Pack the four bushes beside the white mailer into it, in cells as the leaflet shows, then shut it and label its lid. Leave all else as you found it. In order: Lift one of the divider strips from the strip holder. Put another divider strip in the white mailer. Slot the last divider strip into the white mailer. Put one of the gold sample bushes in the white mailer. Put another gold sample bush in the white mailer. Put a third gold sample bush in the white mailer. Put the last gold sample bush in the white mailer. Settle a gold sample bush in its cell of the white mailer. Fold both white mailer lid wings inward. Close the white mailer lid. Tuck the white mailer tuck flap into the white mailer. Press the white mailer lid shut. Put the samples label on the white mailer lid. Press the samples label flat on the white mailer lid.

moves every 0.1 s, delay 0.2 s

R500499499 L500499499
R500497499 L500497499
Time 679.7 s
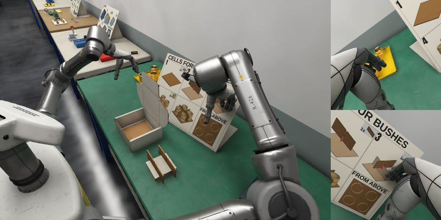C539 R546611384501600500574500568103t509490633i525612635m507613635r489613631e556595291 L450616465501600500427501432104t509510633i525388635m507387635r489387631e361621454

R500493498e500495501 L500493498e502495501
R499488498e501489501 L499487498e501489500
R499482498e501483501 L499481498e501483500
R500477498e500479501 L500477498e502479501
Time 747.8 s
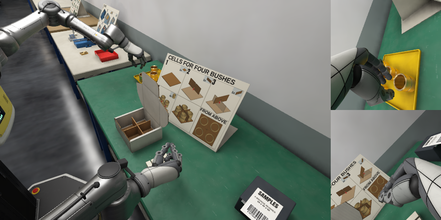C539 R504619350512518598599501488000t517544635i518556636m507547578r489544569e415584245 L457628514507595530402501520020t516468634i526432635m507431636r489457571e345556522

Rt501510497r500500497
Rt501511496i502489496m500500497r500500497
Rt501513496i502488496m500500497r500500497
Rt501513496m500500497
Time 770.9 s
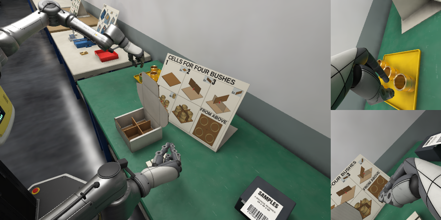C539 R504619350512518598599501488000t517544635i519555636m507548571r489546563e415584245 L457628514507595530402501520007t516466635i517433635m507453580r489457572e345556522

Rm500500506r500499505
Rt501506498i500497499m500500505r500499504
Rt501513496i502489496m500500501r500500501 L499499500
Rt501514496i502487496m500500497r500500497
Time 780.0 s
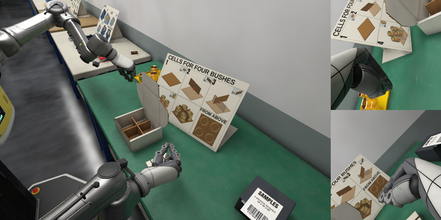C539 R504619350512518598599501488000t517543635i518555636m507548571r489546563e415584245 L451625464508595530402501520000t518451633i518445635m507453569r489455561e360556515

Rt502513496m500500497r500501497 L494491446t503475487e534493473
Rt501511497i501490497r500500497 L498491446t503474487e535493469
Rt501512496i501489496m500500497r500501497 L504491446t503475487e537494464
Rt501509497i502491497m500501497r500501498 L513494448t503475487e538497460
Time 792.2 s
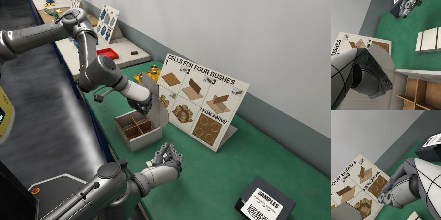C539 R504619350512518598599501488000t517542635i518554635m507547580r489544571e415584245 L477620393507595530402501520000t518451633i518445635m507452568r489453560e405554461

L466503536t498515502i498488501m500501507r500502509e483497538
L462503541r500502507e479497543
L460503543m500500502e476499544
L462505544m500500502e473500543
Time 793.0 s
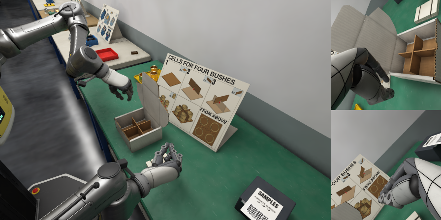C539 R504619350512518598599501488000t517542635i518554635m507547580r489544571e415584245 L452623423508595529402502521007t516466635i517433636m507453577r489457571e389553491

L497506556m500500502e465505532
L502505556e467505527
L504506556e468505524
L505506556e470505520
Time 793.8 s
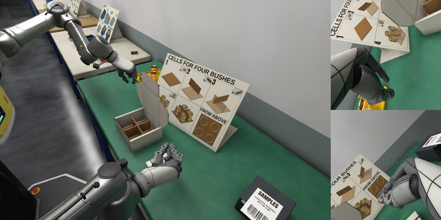C539 R504619350512518598599501488000t517542635i518555635m507547580r489544571e415584245 L452628469507595530402501520008t516466634i517432636m507453580r489457571e360557515

L505505556e482503508
L505505555e486503506
L504506555e489503505
L504506551e493503504
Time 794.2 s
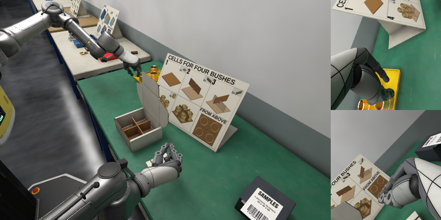C539 R504619350512518598599501488000t517542635i518555635m507547580r489544571e415584245 L454630492507595529402501520008t516466634i517432636m507453580r489457571e351557520

L503504542e497502502
L502502529500500499500e499502501
L500501514e500502500
hold
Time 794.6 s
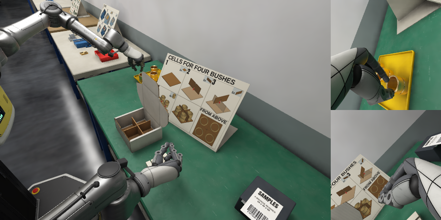C539 R504619350512518598599501488000t517542635i518555635m507547580r489544571e415584245 L456633512507595529402501520008t516467634i517432636m507453580r489457571e347558522

hold
hold
hold
hold
hold
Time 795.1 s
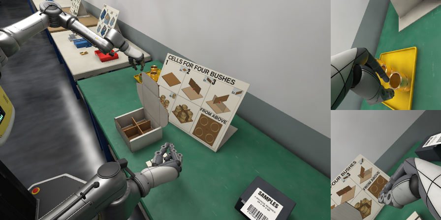C539 R504619350512518598599501488000t517542635i518555635m507547580r489544571e415584244 L457633514507595529402501520008t516467634i517432636m507453580r489457571e346558522

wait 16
L499508500
L499516500
L498519500
L498515500
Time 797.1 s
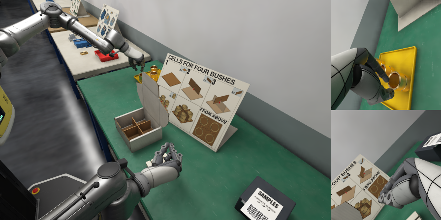C539 R504619350512518598599501488000t517542635i518555635m507547580r489544571e415584245 L457635514507595529402501520008t516467634i517432636m507453580r489457571e346559522

L498513500
L499511500
L498507500
L499502500
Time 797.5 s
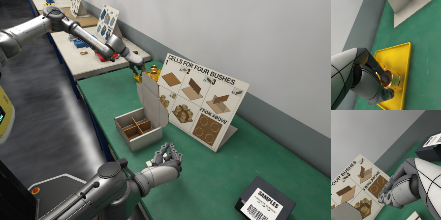C539 R504619350512518598599501488000t517542635i518555635m507547580r489544571e415584245 L457642514507595529402501520008t516467634i517432636m507453580r489457571e347563522

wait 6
Rt501505499
Ri500499500
hold
Rt501510497i501493498m500500499r500500499
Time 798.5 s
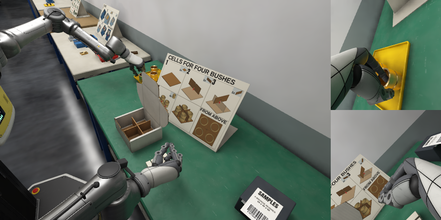C539 R504619350512518598599501488000t517542635i518555636m507547580r489544571e415584245 L457643514507595529402501520008t516466634i517432636m507453580r489457571e348565523

Rt501511497i501490497m500500497r500500497
Rt501511497m500500496
Rt501509497i501491497r500500497
Rt500502499i500499500
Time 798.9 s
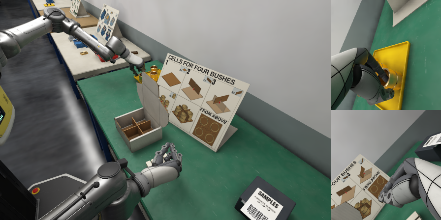C539 R504619350512518598599501488000t517544635i518555636m507547578r489544569e415584245 L457643514507595529402501520008t516466634i517432636m507453580r489457571e348565523

Rm500500501r500500501
Rt501506498i501497499m500500502
Rt501512496i501491497m500500501r500500501
Rt501510497i501492497m500500498r500501498
Rt501504499i500499500m500500499r500500499
Rt501503499i500501500m500500501r500500501
Ri500501500m500500503
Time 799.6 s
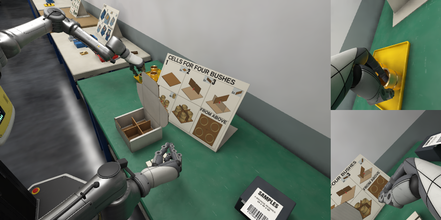C539 R504619350512518598599501488000t517543635i518554635m507547576r489544568e415584245 L457643514507595529402501520008t516467634i517432636m507453580r489457571e348565523

Rt501505499i500499500r500500502
Rt501504499m500500502r500500502 Lt501496500i500504500
Rt501506499i500498500 Lt501494500i500506500
Rt502512496i502489496m500500497r500500498 Li500506500
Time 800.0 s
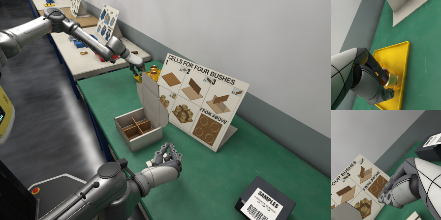C539 R504619350512518598599501488000t517543635i518556636m507547579r489544570e415584245 L457643514507595529402501520007t516466634i517433636m507453580r489457571e348565523

Rt501512496i502489496r500500497 Lt501495500i501506500
Rt500503499i500499500m500500496r500500497 Lt501495500i501506500
Rm499500500r500500499 Lt501495500i501506500
Rm500500502r500500502 Lt500496498i500505498
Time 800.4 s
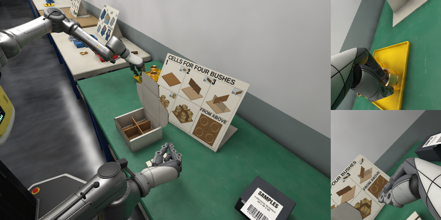C539 R504619350512518598599501488000t517543635i518554635m507547576r489544568e415584245 L457643514507595529402501520000t517460635i517440636m507453580r489457571e348565523

Rt501510497i501493498 Lt502485494i503515493m500500498r500499498
Rt502512496i502490497m500500499r500500499 Lt503474488i505525487m500500496r500500497
Rt502512496m500500497r500500497 Lt503472487i505525486r500500497
Rt501510497i501492497m500500497 Lt503474488m500500497r500500497
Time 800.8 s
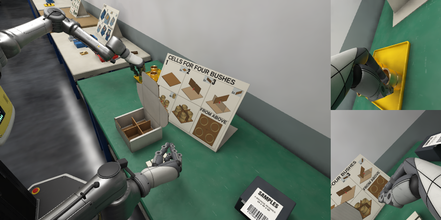C539 R504619350512518598599501488000t517543635i518555636m507547578r489544569e415584245 L457643514507595529402501520000t517459634i518443636m507453579r489456570e348565523

Rt500502499i499500500m500500499 Lt503474488i505526486m500500497r500500497
Rm500500502r500500502 Lt502474488m500500497r500500497
Rm500500504r500500503 Lt502475488m500500497r500499497
Rt502516495i502487495m500500501r500500501 Lt502474488m500500497r500499497
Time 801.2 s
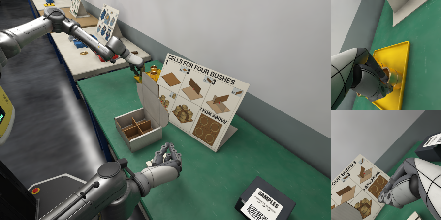C539 R504619350512518598599501488000t517542635i518555636m507547575r489544566e415584244 L457643514507595529402501520000t517457633i518443635m507453574r489456566e348565523

Rt502517495i503485495m500500497r500500497 Lt502475488m500500497r500499497
Rt502516495 L498498499t502475489i505527486m500500497r500499497
Rt501512496i502489496m500500497r500500497 L498495499500499500500t502475489m500499497
Rt501508497i500492497m500500497r500501498 L498491499t503474488i506528485r500499499
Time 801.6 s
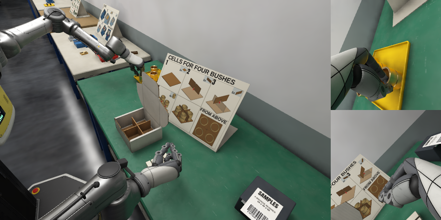C539 R504619350512518598599501488000t518545635i519556636m507547575r489544567e415584244 L457643514507595529402501520000t517457633i518443635m507453570r489455562e348565523

Rt501508497m500500498 L498486500t503473488r500499499
Rt501510496i501489496 L499482499t503473488
Rt501514495i502486495m500501499r500501499 L499479499t503473488
Rt501515495i502485495m500501498r500501498 L499481499t503474488i506528485
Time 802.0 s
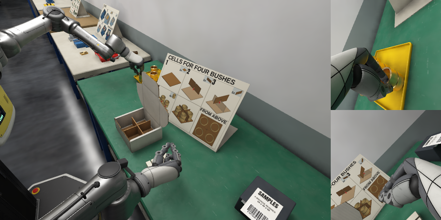C539 R504619350512518598599501488000t518545635i518556636m507547572r489545564e415584244 L456640514507595530402501519000t517456633i518443635m507452568r489454560e347563523

Rt501514495m500501497r500501498 L499488499t503474488e503490497
Rt501511496i502489496r500501498 L499495500t503474488e504495498
Rt500502499i500500501m500499502r500499502 Lt503474488
Rm500499506r500498505 L498499500499500500500t502474488
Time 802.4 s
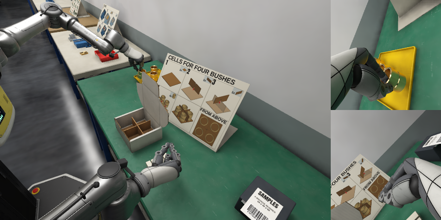C539 R504619350512518598599501488000t517544635i518555635m507548569r489546562e415584244 L456634513507595530402501520000t517456633i518443635m507451568r489454560e346559522

Rm500499508r500498507 L498499500t502474488
Rt501512497i501491497m500500505 Lt502474488
Rt502515495i502488495m500500499r500501499 Lt502474488
Rt502513496i502490496m500500497r500500497 Lt502474488
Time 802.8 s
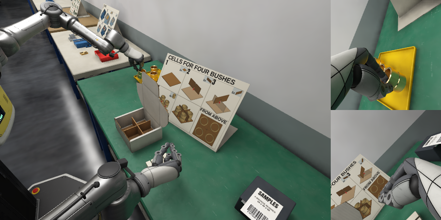C539 R504619350512518598599501488000t517543635i518556636m507547576r489544568e415584245 L456634514507596529402501520000t517456633i518443635m507451568r489454560e346559522

Rt501511497i502490497m500500497r500500497 Lt502474488
Rt502515495i503486495m500500497r500501497 Lt502474488
Rt501514495i502486495m500500497r500501497 L498497495t502474488
Rt501509497i501490497 L497495484t502474488
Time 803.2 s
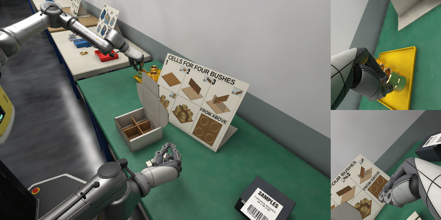C539 R504619350512518598599501488000t518545635i518556636m507547574r489544565e415584245 L456634514507596529402501520000t517456633i518443635m507451568r489454560e346559522

Rt501508497i500491497m500501499r500500499 L495493470t502474488
Rt501508497i501492497m500500501r500500501 L494491456t502474488
Rt501507498i500494498m500500503r500499503 L493489448t502474488
Rt501503500i500499500m500500504r500499504 L492488445t502474488e515495493
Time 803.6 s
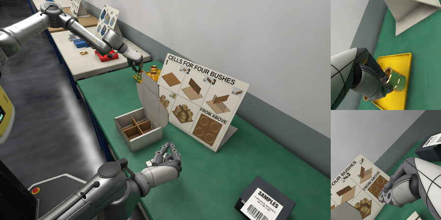C539 R504619350512518598599501488000t517544635i519556636m507548571r489545563e415584244 L455633505507595529402501519000t517456633i518443635m507451568r489454560e347558522

Rt501503499m500500505r500499505 L492488445t502474488e518494491
Rm500500505r500499504 L492487445t502474488e521494489
Rt501508497i501494498 L493487444500501500500t502474488e524495488
Rt501512496i501490496m500500499r500500499 L493487444t502474488e526494486
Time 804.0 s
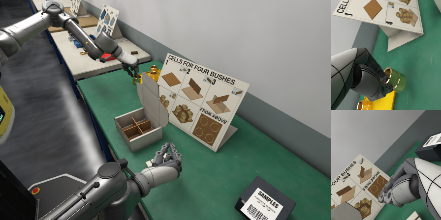C539 R504619350512518598599501488000t517543635i518556636m507547576r489544568e415584245 L453628482507595529402501519000t517456633i518443635m507451568r489454560e351557520

Rt501511497m500500497r500500497 L493488445t502474488e529494483
Rt501503499i499500500m500500498r500501498 L492489446t502474488i506529484e530493481
Ri500501500m500500501r500500501 L493488446t502474488e531492478
Rt501504499m500500503r500500503 L493488446t502474488e533492475
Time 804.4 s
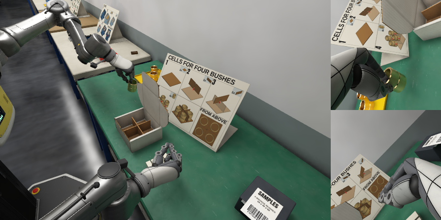C539 R504619350512518598599501488000t517542635i518553635m507547576r489544567e415584245 L450624459507595529402501520000t517456633i518443635m507451568r489454560e361555514

Rt501506498i500498499m500500503 L495488446t502474488e534492471
Rt501504499i500501500r500500502 L500488445t502474488e536492466
Ri500501500m500500501r500500502 L507492446t502474488e538495462
Rm500500501 L516494449t502474488e538497459
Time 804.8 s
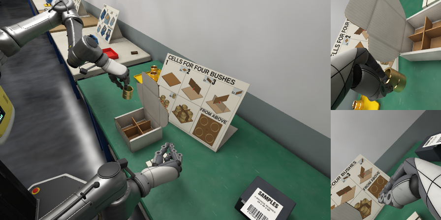C539 R504619350512518598599501488000t517542635i518554635m507547579r489544569e415584245 L448620436507595529402501520000t517456633i518443635m507452568r489454560e374551504

L523498452t502474488e536501457
L530500456t502474488e533505456
L535501459t502474488e530507456
L537501460t502474488e528508455
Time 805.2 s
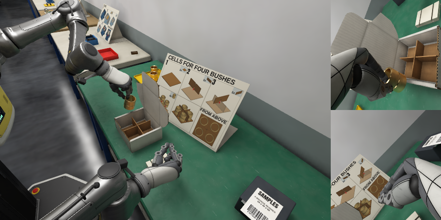C539 R504619350512518598599501488000t517542635i518554635m507547580r489544571e415584245 L456619415506595530402500520000t517456633i518443635m507452568r489454560e390549487

L535501463t502474488e524509456
L530500468t502474488
L522499477t502474488
L511498489t502474488
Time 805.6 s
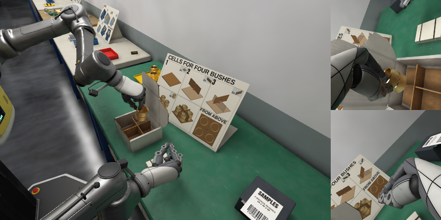C539 R504619350512518598599501488000t517542635i518554635m507547580r489544571e415584245 L472620398506595530402500520000t517456633i518443635m507451568r489454560e401551469

Lt502474488
Lt502474488
Lt502474488
Lt502474488
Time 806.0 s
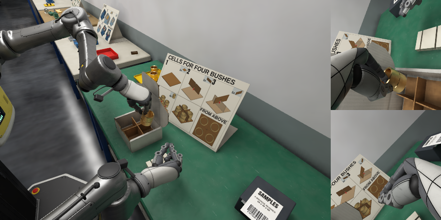C539 R504619350512518598599501488000t517542635i518554635m507547580r489544571e415584245 L476620394507595529402501520000t517456633i518443635m507452568r489454560e405553461

Lt502474488
Lt501474488
Lt501474488
Lt501474488
Lt501474488
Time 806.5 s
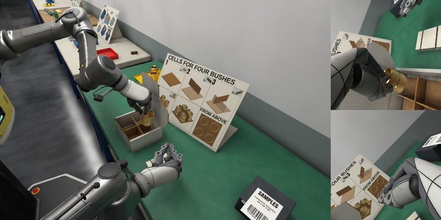C539 R504619350512518598599501488000t517542635i518554635m507547580r489544571e415584245 L476620394507595529402501520000t517456633i518443635m507452568r489454560e405554462

Lt501474488
Lt501474488
Lt501474488
Lt501474488
Lt501474488
Lt501474488
Lt501474488
Lt501474488
Lt501474488
Lt501474488
Lt501474488
Lt501474488
Lt501474488
Lt501474488
Lt501475488
Lt501475488
Lt501475488
Lt501475488
Lt501475488
Lt501475488
Lt501475489
Lt501475489
Lt501475489
Lt501475488
Lt501474488
Lt501474488
Lt501475489
Lt501475489
Lt501475489
Lt501475489
Lt501474488
Lt501474488
Lt501475488
Lt501475489
L499502501t501475489
L501511503t501475489
L502520504t501475489
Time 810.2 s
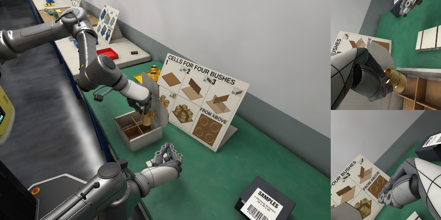C539 R504619350512518598599501488000t517542635i518554635m507547580r489544571e415584245 L476620394507595529402501520000t517456633i518443635m507452568r489454560e405554462

L501525503t501475489
L499526501t501475489e504517497
L498525500500500499500t501475489e504516496
L497521500t501475489
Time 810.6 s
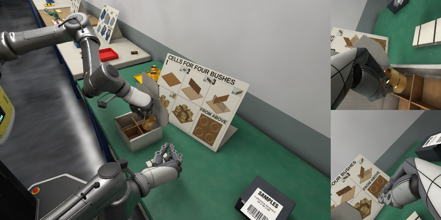C539 R504619350512518598599501488000t517542635i518554635m507547580r489544571e415584245 L478629395507595529402501520000t517457633i518443635m507452568r489454560e406559462

L498515500t501475489
L498511501t501475489
L497508501t501474489
L496507501t501475489
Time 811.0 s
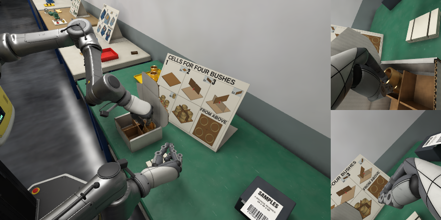C539 R504619350512518598599501488000t517542635i518554635m507547580r489544571e415584245 L477638395507595530402501520000t517457633i518443635m507452568r489454560e407565461

L496506501t501475488
L496505501t501474488
Lt501474488
Lt501474488
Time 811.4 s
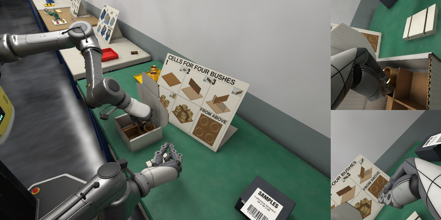C539 R504619350512518598599501488000t517542635i518554635m507547580r489544571e415584245 L476642395508595530402501520000t517457633i518444635m507452568r489454560e407567462

Lt501474488
Lt501474488
Lt501474488
Lt501474488
Lt501474488
Lt501474488
Lt501474488
Lt501474488
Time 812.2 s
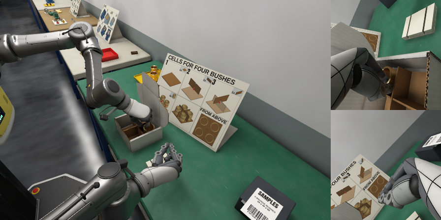C539 R504619350512518598599501488000t517542635i518554635m507547580r489544571e415584245 L476642395508595529402502520000t517457634i518444635m507452568r489454560e407568462

Lt501474488
Lt501474488
Lt501474488
Lt501474488
Lt501474488
L499500501t500478491i504523488
Lt500492497i502509496
Lt500501500i499500500
Li499499500
hold
Lt500500499i500499500
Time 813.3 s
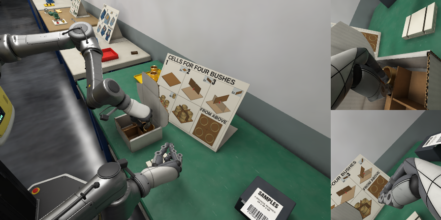C539 R504619350512518598599501488000t517542635i518554635m507547580r489544571e415584245 L476642395508595529402502520000t517459634i518443635m507452568r489454560e407568462

Li500498500
Lt500500499
L498497500
L498489501
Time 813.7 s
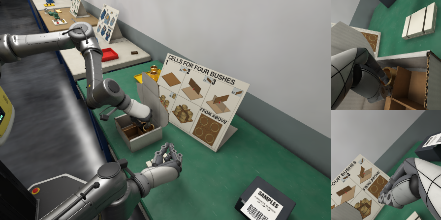C539 R504619350512518598599501488000t517542635i518554635m507547580r489544571e415584245 L476642395507595529402501520000t517461634i518442635m507452568r489454560e407568462

L498478501t500499500
L495469502500499500500e497478501
L489466504499498500500t500500501i500498500m500502503r500502504e495475505
L475474514497494499500t500501501m500503505r500503507e490482518
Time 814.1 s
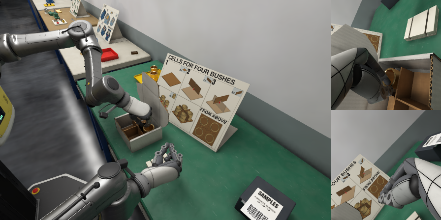C539 R504619350512518598599501488000t517542635i518554635m507547580r489544571e415584245 L476638395508595529402502520000t517461633i518441635m507452568r489454560e406566463

L461488526495489498500i499498501m500501508r500502508e486493531
L453499534495486498500i499498500m500500505r500501506e483500537
L452500536495485498500m500500503r500500504e482502536
L454502538494484499500i500499500m500500502r500500503e479504537
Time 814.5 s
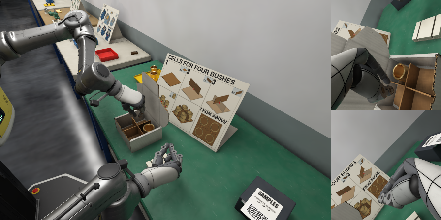C539 R504619350512518598599501488000t517542635i518554635m507547580r489544571e415584245 L467628400507596526401504512000t517461634i518438635m507454573r489457566e402558471

L460502541494484499500m500500502e477505537
L472503547494483498500m500500502e474507538
L484503553494483498500m500500502e471508538
L498503556494483498500m499499502e471508535
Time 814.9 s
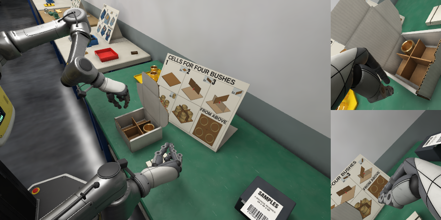C539 R504619350512518598599501488000t517542635i518554635m507547580r489544571e415584245 L449629416506598519401508490000t517461634i517437636m507454577r489457571e393559487

L510502556494484498500e473507529
L516502555495485498500e475507524
L518502554495486498500e477507520
L519501554495486497500e479506518
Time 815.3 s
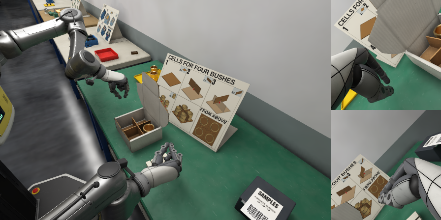C539 R504619350512518598599501488000t517542635i518554635m507547580r489544571e415584245 L448630438506599510407510466000t517461634i517437636m506453580r489457571e380562502

L519501554495486496500e482506515
L519501554495486496500
L519502555494486497500
L519501555494486497500
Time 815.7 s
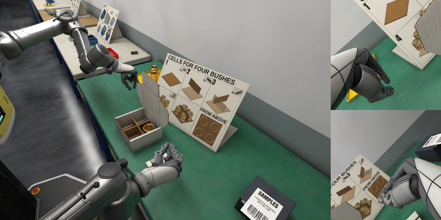C539 R504619350512518598599501488000t517542635i518554635m507547580r489544571e415584245 L457631460508600504416509447000t517461634i517437636m506453580r489457571e371564510

L519501553495486497500e493506505
L518500554495486496500e496505503
L517501554495486496500e498506502
L517501554495486496500
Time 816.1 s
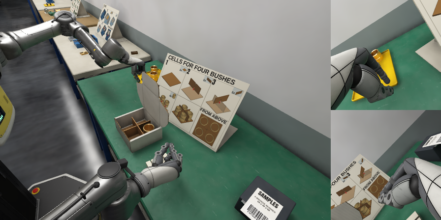C539 R504619350512518598599501488000t517542635i518554635m507547580r489544571e415584245 L466631482511599497429506430000t517461634i517437636m506453580r489457571e366567514

L517502552495486497500
L516501545496488497500
L513501535497490497500
L507500520499494498500
